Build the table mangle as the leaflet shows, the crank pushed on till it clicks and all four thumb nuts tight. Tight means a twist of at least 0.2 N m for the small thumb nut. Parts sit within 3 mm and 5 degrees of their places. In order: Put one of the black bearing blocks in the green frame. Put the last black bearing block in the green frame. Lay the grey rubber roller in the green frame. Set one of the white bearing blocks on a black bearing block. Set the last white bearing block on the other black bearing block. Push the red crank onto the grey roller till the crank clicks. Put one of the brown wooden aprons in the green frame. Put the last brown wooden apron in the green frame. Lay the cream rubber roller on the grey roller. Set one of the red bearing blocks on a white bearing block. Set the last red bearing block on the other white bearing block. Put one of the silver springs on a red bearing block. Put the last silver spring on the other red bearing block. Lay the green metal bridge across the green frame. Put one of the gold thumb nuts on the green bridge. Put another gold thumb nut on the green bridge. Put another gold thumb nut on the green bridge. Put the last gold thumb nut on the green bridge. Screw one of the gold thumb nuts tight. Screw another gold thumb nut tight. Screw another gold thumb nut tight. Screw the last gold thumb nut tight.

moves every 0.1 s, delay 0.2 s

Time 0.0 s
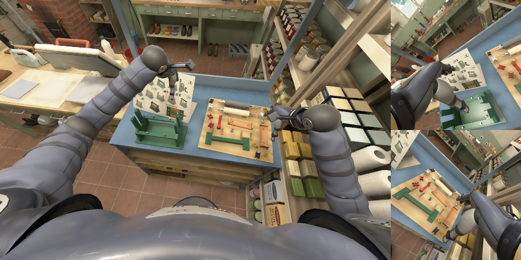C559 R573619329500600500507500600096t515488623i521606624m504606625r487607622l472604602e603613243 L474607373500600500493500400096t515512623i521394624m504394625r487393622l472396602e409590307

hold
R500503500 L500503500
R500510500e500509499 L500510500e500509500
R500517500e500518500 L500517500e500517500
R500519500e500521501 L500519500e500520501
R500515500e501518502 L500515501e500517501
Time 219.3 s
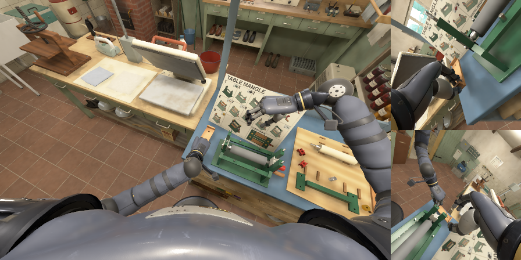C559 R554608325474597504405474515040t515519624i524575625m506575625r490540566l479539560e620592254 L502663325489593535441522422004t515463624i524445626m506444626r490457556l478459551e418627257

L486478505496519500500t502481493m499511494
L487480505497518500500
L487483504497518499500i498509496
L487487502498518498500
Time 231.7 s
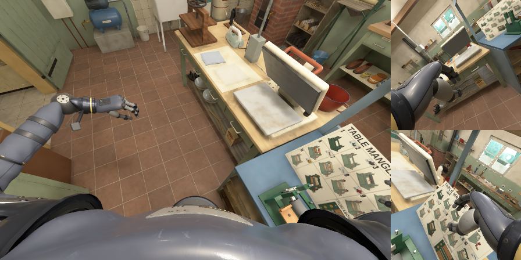C559 R634606263502593536563471572040t515519624i524575625m506575625r490540566l479539560e570603175 L428623346541590515415543469020t515470625i524436626m507436626r490460566l478461559e369586258

B500500569
B500500564
B500500559
L501500500 B500500553
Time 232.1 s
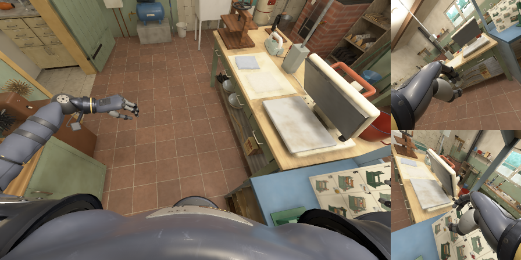C559 R634606263502593536563471572040t515519624i524575625m506575625r490540566l479539560e570603175 L428623346541590515415543469020t515470625i524436626m507436626r490460566l478461559e369586258

R500500499 B500500546
L501499500 B500500539
B500500532
R501500499 B500500524
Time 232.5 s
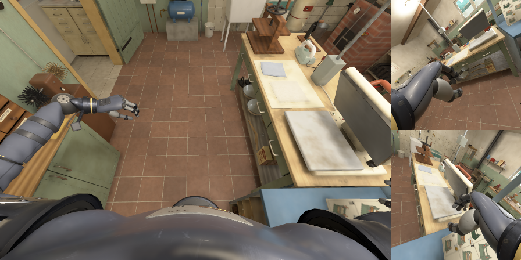C559 R634606263502593536563471572040t515519624i524575625m506575625r490540566l479539560e570603175 L428623346541590515415543469020t515470625i524436626m507436626r490460566l478461559e369586259

L501500501 B500500515
R501500499 B500500507
B496500501
L501500500 B488500499
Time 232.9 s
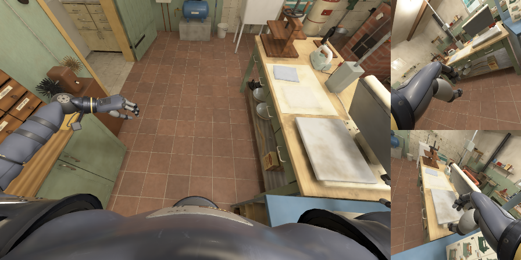C559 R634606263502593536563471572040t515519624i524575625m506575625r490540566l479539560e569603175 L428623347541590515415543469020t515470625i524436626m507436626r490460566l478461559e369586259

B477500499
B467500500
B458500500
B449500499
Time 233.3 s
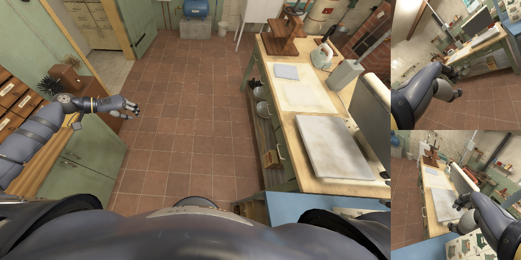C559 R634606262502594535563471572040t515519624i524575625m506575625r490540566l479539560e569603174 L428624346541590515415543469020t515470625i524436626m507436626r490460566l478461559e369586257

B443500499
B439500500
B436500500
B434500499
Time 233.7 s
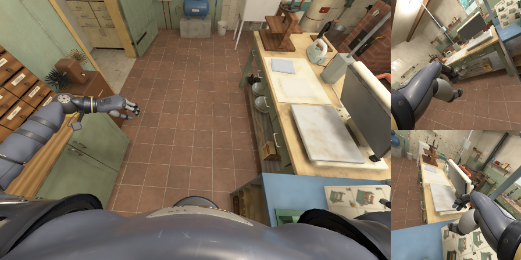C559 R634606262502593535563471572040t515519624i524575625m506575625r490540566l479539560e569603175 L428623346541590515415543469020t515470625i524436626m507436626r490460566l478461559e369586259

B435500499
B438500500
B443500500
B449500500
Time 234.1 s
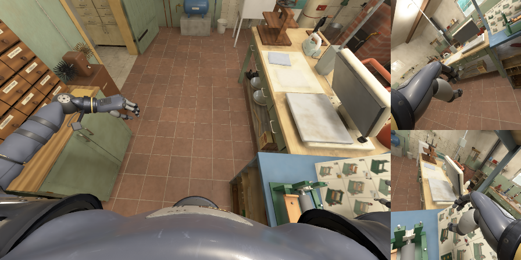C558 R634606263502593536563471572040t515519624i524575625m506575625r490540566l479539560e569603176 L428623347541590515415543469020t515470625i524436626m507436626r490460566l478461559e369586260

B457500500
B466500500
B476500499
B487500499
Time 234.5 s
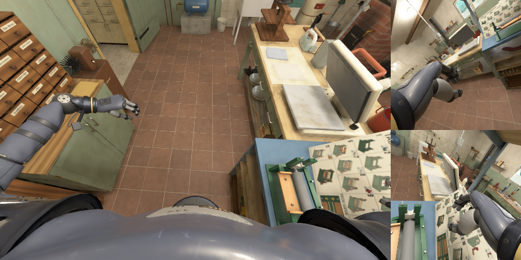C558 R634606263502593536563471572040t515519624i524575625m506575625r490540566l479539560e569603176 L428623347541590515415543469020t515470625i524436626m507436626r490460566l478461559e369586260

B496500498
B500500493
B501500484
B501500474
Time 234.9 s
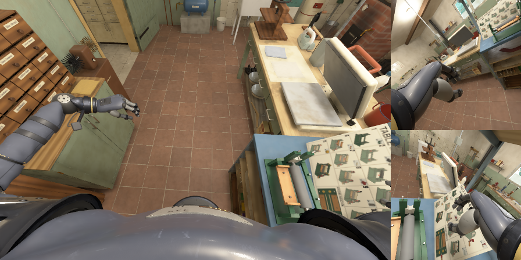C559 R634606263502593536563471572040t515519624i524575625m506575625r490540566l479539560e569603175 L428623347541590515415543469020t515470625i524436626m507436626r490460566l478461559e369586259

L501499498 B500500465
R501500497 B500500457
L501500500 B500500450
L501500502 B500500443
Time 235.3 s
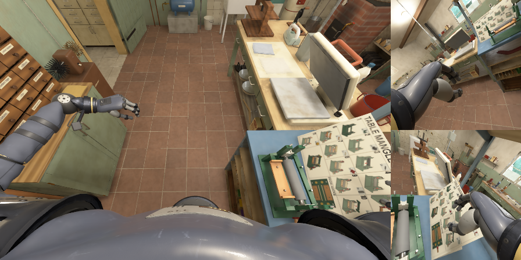C559 R634606262502593536563471572040t515519624i524575625m506575625r490540566l479539560e569603175 L428623347541590515415543469020t515470625i524436626m507436626r490460566l478461559e369587259

B500500437
R500500499 B500500432
B500500428
R501500499500501500500 B500500424
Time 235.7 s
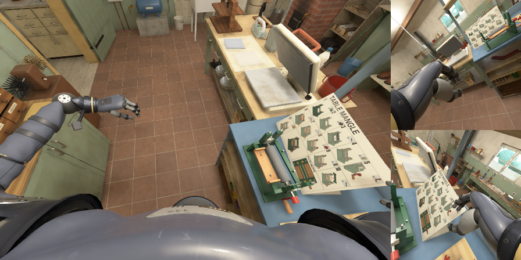C559 R634606262502593536563471572040t515519624i524575625m506575625r490540566l479539560e569603175 L429623347541590515415543469020t515470625i524436626m507436626r490460566l478461559e369587259

L501500500 B500500422
R500500500 B500500420
B500500420
B500500421
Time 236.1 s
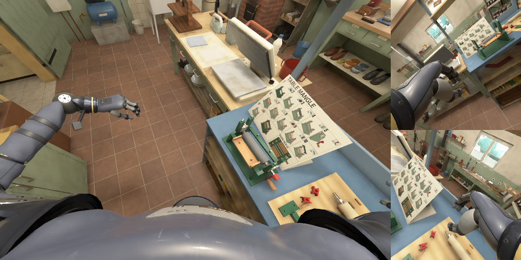C559 R634606262502593536563471572040t515519624i524575625m506575625r490540566l479539560e570603177 L429623347541590515415543469020t515470625i524436626m507436626r490460566l478461559e368587255

B500500423
B500500425
B500500429
B500500435
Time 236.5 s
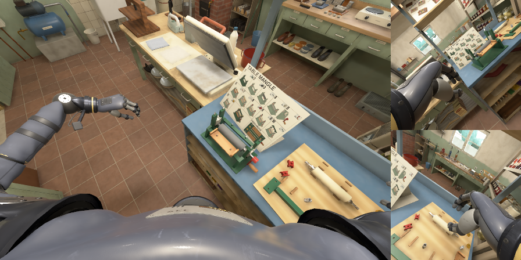C559 R634606262502593536563471572040t515519624i524575625m506575625r490540566l479539560e569603175 L429623347541590515415543469020t515470625i524436626m507436626r490460566l478461559e369587259

B500500441
R499500501 L499500499 B500500447
B500500454
B500500462
